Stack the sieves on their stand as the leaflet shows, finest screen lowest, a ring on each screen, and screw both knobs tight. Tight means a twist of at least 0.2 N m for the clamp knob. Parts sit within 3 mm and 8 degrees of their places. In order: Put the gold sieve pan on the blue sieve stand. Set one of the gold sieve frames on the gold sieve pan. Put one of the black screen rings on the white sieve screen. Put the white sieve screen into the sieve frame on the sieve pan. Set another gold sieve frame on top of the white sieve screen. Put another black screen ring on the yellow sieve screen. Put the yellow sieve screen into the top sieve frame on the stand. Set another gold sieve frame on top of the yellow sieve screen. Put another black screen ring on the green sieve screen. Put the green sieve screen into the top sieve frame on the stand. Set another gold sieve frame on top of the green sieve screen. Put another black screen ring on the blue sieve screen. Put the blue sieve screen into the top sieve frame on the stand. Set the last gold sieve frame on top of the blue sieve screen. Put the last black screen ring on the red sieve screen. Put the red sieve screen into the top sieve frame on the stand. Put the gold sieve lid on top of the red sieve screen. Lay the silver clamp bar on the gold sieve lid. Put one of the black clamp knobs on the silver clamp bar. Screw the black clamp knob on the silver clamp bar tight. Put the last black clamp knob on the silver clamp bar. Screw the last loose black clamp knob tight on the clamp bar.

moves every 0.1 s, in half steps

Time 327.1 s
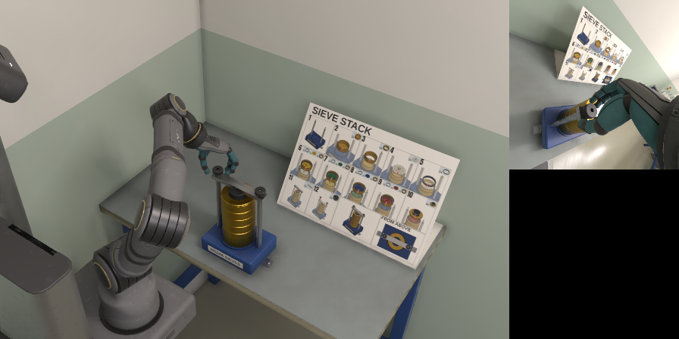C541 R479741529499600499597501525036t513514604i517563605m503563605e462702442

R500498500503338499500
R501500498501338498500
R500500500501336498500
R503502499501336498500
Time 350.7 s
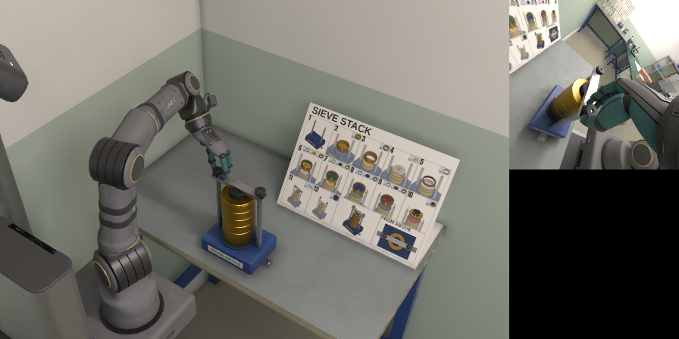C541 R480742529499600500571500429022t514522604i520556605m504558605e435689473

R499498497501382498500t499495500i499507500m500506500
R500498500501366498500t498493501i499509500e617544361
R499498502503360499500t498493501i499507500
R499498502503360499500t499497501i499503500
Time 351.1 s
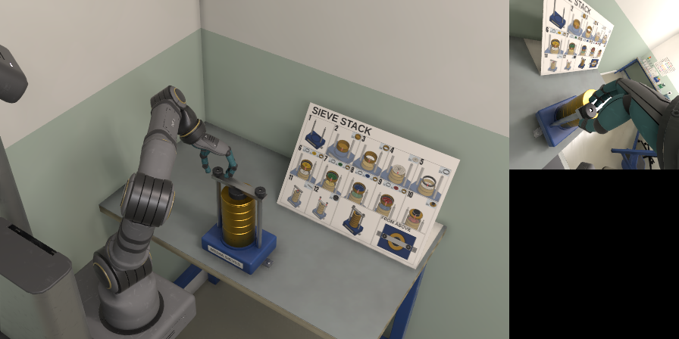C541 R479742529499600500599501490036t512515605i519564605m504563605e452694453

R499498502503360499500i499500500
R500498500501360498500e595608399
R500498500501360498500
R500500500501360498500
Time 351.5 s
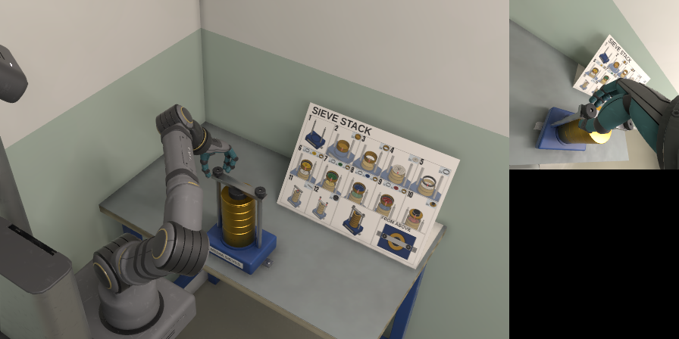C541 R479741529499600500581501559036t512515605i518564605m504563605e468709436

R500500500501368498500
R502502501501402498500
R502500501500440500500
R502500501
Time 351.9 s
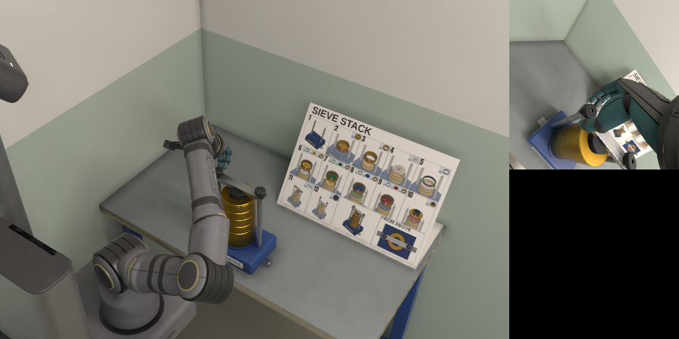C541 R479741529500600500544500590036t512515605i518563605m504563605e478725432

R502500501500490500500
hold
hold
hold
R502500501500452500500
